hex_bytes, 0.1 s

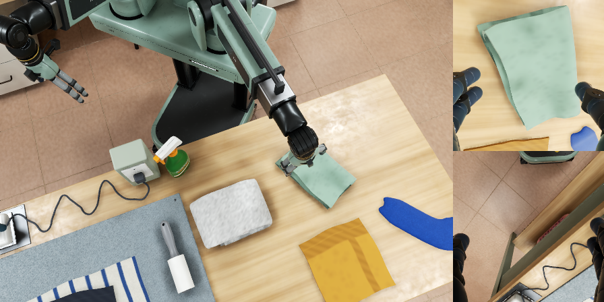R -509 872 516, 0 100 0, 91 0 -41, 126, tips 0 -75 146, 12 74 147, -12 74 147. L 219 1020 329, 21 97 10, 88 -23 42, 102, tips 0 60 145, 12 -59 147, -12 -59 147. Camera 2008, -2 94 34, 100 2 0

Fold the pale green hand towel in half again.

80080080080080080000080080080080080080080080080079587483D8947FB7522EB800800800800800800800800800
